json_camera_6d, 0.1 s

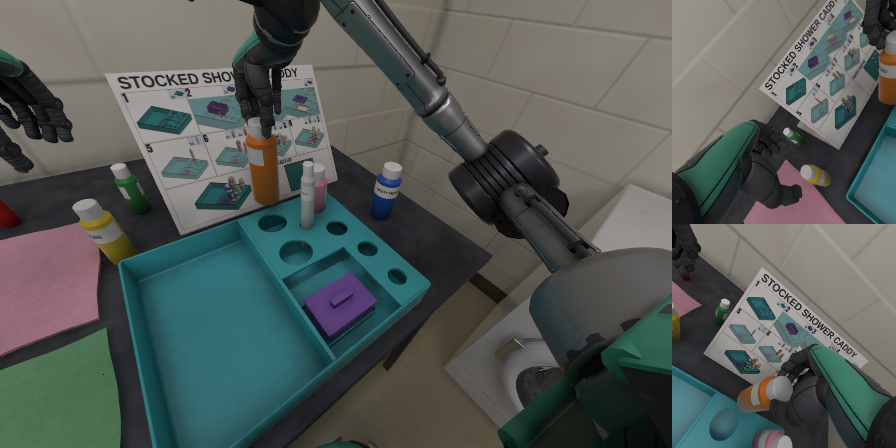R -127 -167 404, -10 72 68, -61 -58 54, 30, tips 15 23 124, 21 69 126, 4 67 125, -12 61 122, -28 63 109. L -364 -98 300, -10 73 68, 22 68 -70, 58, tips 15 -10 125, 21 -83 125, 3 -83 125, -12 -84 122, -27 -86 109. Base. Head -26 32. Camera 398, 10 -73 -68
{"right": {"position": [-0.127, -0.167, 0.404], "rotation": [-0.787, 0.364, -0.498, -0.610, -0.585, 0.535], "gripper": 0.030, "thumb": [0.015, 0.023, 0.124], "index": [0.021, 0.069, 0.126], "middle": [0.004, 0.067, 0.125], "ring": [-0.012, 0.061, 0.122], "little": [-0.028, 0.063, 0.109]}, "left": {"position": [-0.364, -0.098, 0.300], "rotation": [0.972, -0.080, 0.221, 0.215, 0.682, -0.699], "gripper": 0.058, "thumb": [0.015, -0.010, 0.125], "index": [0.021, -0.083, 0.125], "middle": [0.003, -0.083, 0.125], "ring": [-0.012, -0.084, 0.122], "little": [-0.027, -0.086, 0.109]}, "base": [0.000, 0.000, 0.000], "head": [-0.450, 0.551]}

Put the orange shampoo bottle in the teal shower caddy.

{"right": {"position": [-0.121, -0.142, 0.381], "rotation": [-0.786, 0.363, -0.501, -0.611, -0.583, 0.536], "gripper": 0.015, "thumb": [0.016, 0.039, 0.120], "index": [0.021, 0.058, 0.123], "middle": [0.005, 0.061, 0.124], "ring": [-0.012, 0.062, 0.122], "little": [-0.028, 0.063, 0.109]}, "left": {"position": [-0.364, -0.098, 0.300], "rotation": [0.972, -0.079, 0.222, 0.215, 0.682, -0.699], "gripper": 0.059, "thumb": [0.015, -0.009, 0.124], "index": [0.021, -0.083, 0.125], "middle": [0.003, -0.084, 0.125], "ring": [-0.012, -0.084, 0.122], "little": [-0.027, -0.086, 0.109]}, "base": [0.000, 0.000, 0.000], "head": [-0.448, 0.551]}
